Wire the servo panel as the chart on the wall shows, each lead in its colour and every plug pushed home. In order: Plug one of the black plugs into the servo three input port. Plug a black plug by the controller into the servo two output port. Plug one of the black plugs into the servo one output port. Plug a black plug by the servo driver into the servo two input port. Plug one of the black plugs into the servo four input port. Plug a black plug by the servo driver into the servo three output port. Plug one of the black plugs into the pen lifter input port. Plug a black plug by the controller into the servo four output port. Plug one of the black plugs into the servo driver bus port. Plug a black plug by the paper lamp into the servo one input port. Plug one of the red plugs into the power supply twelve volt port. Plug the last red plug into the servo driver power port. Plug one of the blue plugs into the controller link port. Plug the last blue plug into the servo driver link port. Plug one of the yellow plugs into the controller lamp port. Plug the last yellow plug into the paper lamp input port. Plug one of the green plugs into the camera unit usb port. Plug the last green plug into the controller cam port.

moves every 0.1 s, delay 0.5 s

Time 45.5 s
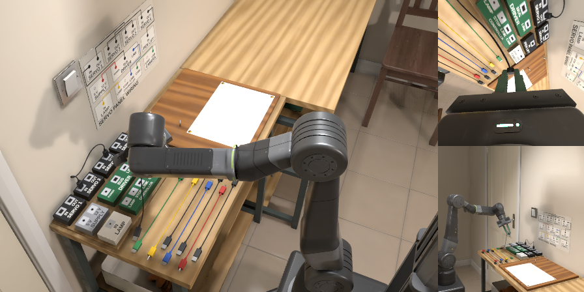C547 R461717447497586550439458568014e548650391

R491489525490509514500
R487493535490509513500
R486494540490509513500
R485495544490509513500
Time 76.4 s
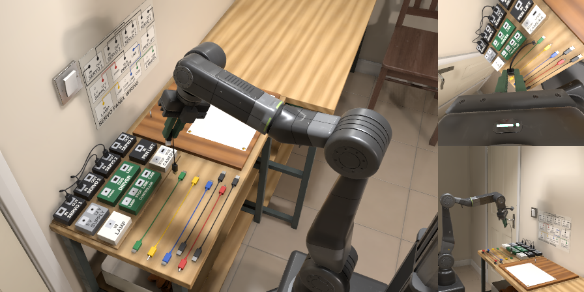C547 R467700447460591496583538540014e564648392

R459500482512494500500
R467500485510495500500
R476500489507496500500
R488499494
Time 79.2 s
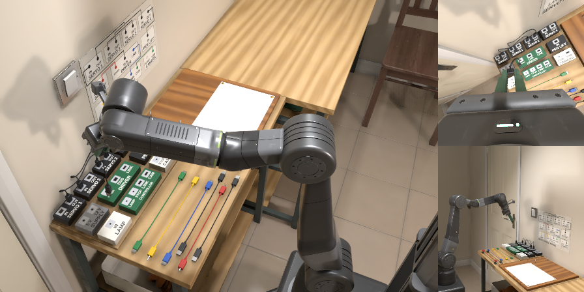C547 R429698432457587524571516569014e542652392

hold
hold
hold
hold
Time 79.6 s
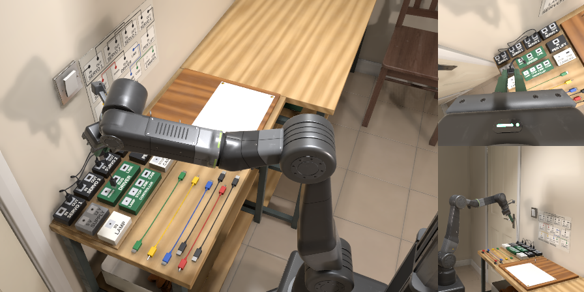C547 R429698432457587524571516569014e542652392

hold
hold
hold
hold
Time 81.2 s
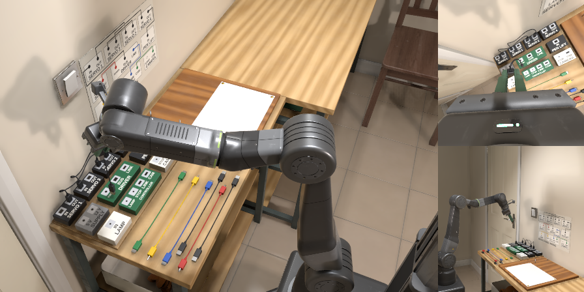C547 R429699433457587524570516569014e542652392

R498515544504494502500
R497516544504494502500
R496518543505494502500
R496521541505494501500
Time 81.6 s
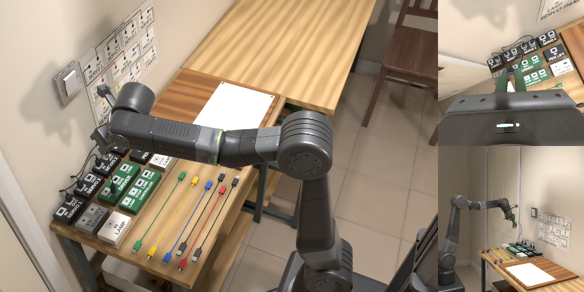C547 R428709446453585524563513576014e540652395

R495525538505494501500
R494529536505494502500
R493532532505493502500
R493534529506493502500
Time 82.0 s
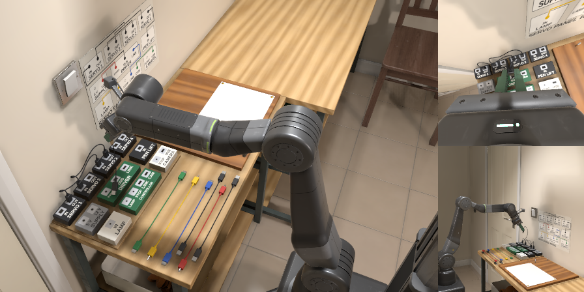C547 R427717465449582525555510583014e535655402

R492536525505494502500
R492536521504495501500
R493529514503497501500
R496521508502499501500
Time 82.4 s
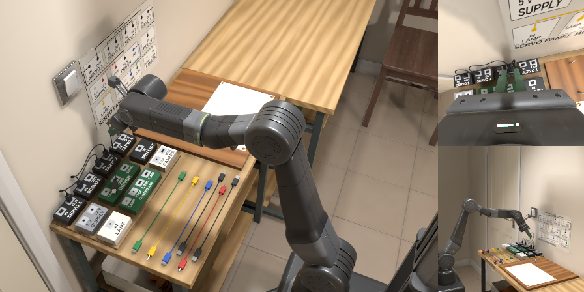C547 R424729481445580525547505588014e527660411

R498511503
hold
hold
hold
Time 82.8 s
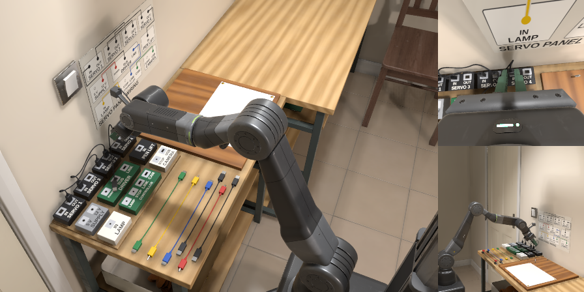C547 R421743490442577525540500592014e521664417

R501499499
hold
R501500499
R501501499
R501503499
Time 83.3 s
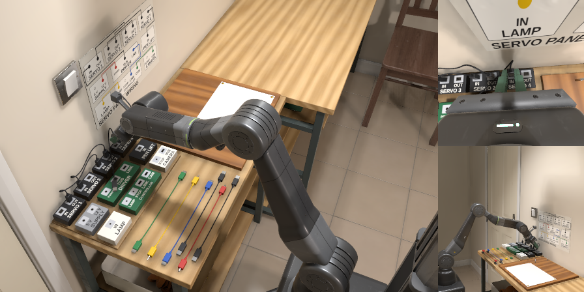C547 R420747491441577526540499592014e518666419

R500504499
R500504499
R501504499
R501505499
R501507499
R501508499
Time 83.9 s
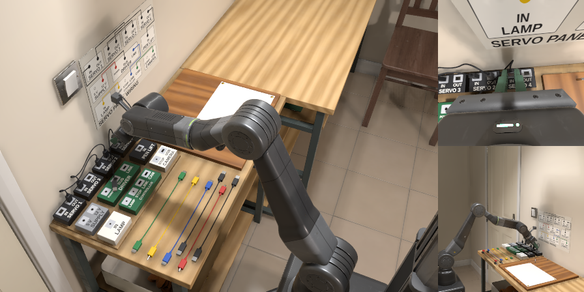C547 R420749491441577526540499592014e518667419

R501507499
R501509499
R501511499
R501513499
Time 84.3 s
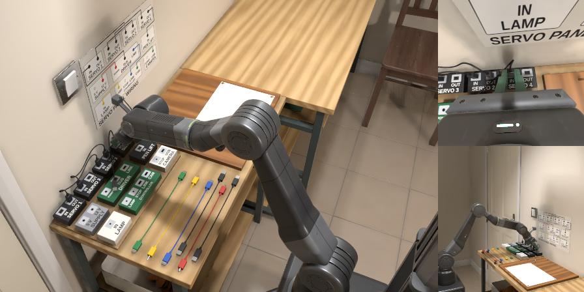C547 R420751491441576526540499592014e518667420

R501511499
R501514499
R501516499
R500500500500500499500
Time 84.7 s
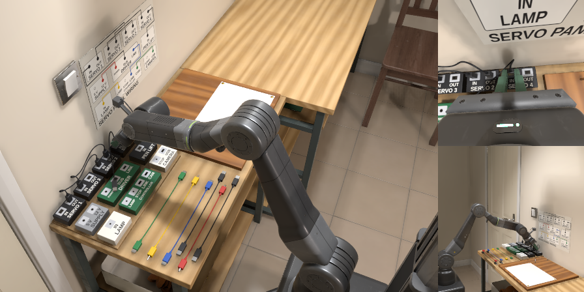C547 R420752491440575527540499592014e517667420

R500501500499500498500
hold
hold
hold
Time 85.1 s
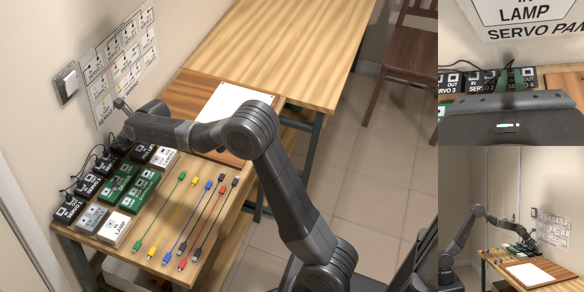C547 R420752491439574527540499592014e517667420

hold
R501499500
hold
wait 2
R501499499500500500510
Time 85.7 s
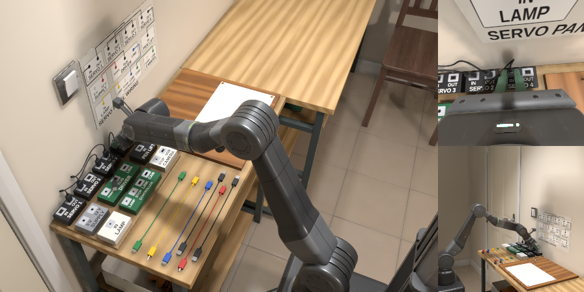C547 R420752491440576526540499592014e517667420

hold
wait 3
R505494497497501499500
R510487495494502498500
R516480491490504498500
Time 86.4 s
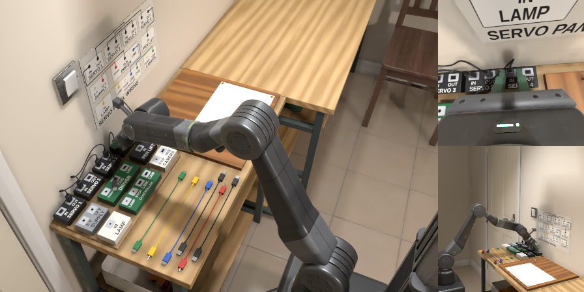C547 R420752491440576526540499592024e517667420

R518477488487506498500
R517476487485507498500
R514480487483507498500
R510486487483508497500
R507489487483508496500
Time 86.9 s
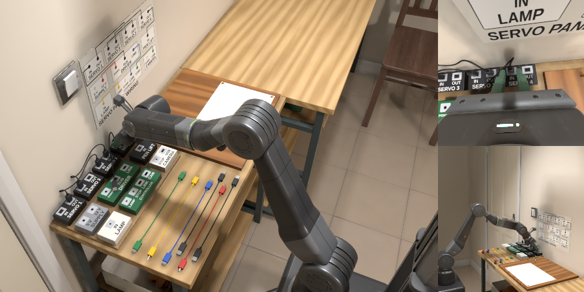C547 R422750490442578524541503591024e519666419

R504492487484508496500
R502495487484508496509
R500498487484508496500
R499499488484508495500
